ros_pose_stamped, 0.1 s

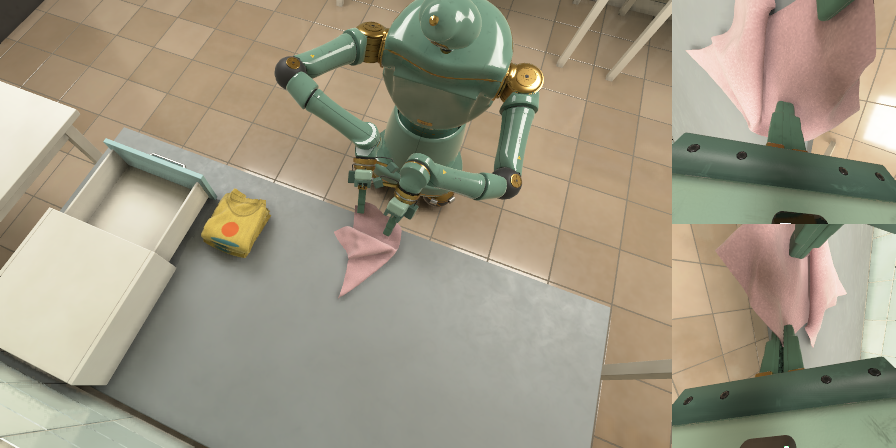R 672 -72 13, 77 24 -60, 58 14 80, 2. L 710 27 17, 57 -10 -82, -80 18 -57, 0. Base. Camera 1147 67 1060, -35 -17 -92, -39 92 -2
right_pose: {position: {x: 0.6716, y: -0.0722, z: 0.0130}, orientation: {x: 0.544, y: 0.708, z: 0.367, w: 0.260}}
right_gripper: {position: 0.0022}
left_pose: {position: {x: 0.7099, y: 0.0274, z: 0.0167}, orientation: {x: -0.599, y: 0.742, z: -0.227, w: 0.198}}
left_gripper: {position: 0.0000}
base: {forward: 0.0000, left: 0.0000, turn_left: 0.000}

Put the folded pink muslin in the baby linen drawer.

right_pose: {position: {x: 0.6708, y: -0.0719, z: 0.0116}, orientation: {x: 0.544, y: 0.708, z: 0.367, w: 0.260}}
right_gripper: {position: 0.0000}
left_pose: {position: {x: 0.7099, y: 0.0274, z: 0.0140}, orientation: {x: -0.599, y: 0.743, z: -0.225, w: 0.196}}
base: {forward: -0.0002, left: 0.0000, turn_left: 0.000}
